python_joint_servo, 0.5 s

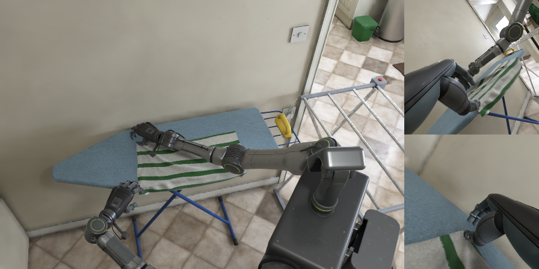R joints 50 11 39 -18 -20 33, 973 -280 907, 54 -6 -84, 84 -9 54, 23, tips 19 36 148, 25 77 149, 5 76 149, -15 77 145, -32 80 130. L joints 42 11 64 87 -82 -73, 722 41 1001, 5 -65 -76, -6 76 -65, 41, tips 18 -26 148, 25 -85 149, 5 -85 149, -15 -85 145, -33 -88 130. Torso joints 809. Camera 76 652 2313, 33 -59 -74, -87 -50 1
right.servo_j([0.865, 0.185, 0.677, -0.317, -0.352, 0.577])
right.gripper.move(0.023)
right.move_thumb(0.019, 0.036, 0.148)
right.move_index(0.025, 0.077, 0.149)
right.move_middle(0.005, 0.076, 0.149)
right.move_ring(-0.015, 0.077, 0.145)
right.move_little(-0.032, 0.080, 0.130)
left.servo_j([0.740, 0.189, 1.123, 1.527, -1.424, -1.267])
left.gripper.move(0.041)
left.move_thumb(0.018, -0.026, 0.148)
left.move_index(0.025, -0.085, 0.149)
left.move_middle(0.005, -0.085, 0.149)
left.move_ring(-0.015, -0.085, 0.145)
left.move_little(-0.033, -0.088, 0.130)
torso.move(0.809)

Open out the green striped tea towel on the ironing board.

right.servo_j([0.939, 0.216, 0.445, -0.895, -0.209, 1.196])
right.gripper.move(0.027)
right.move_thumb(0.015, 0.031, 0.148)
left.servo_j([0.741, 0.189, 1.121, 1.527, -1.424, -1.268])
left.move_index(0.025, -0.084, 0.149)
left.move_little(-0.033, -0.087, 0.130)
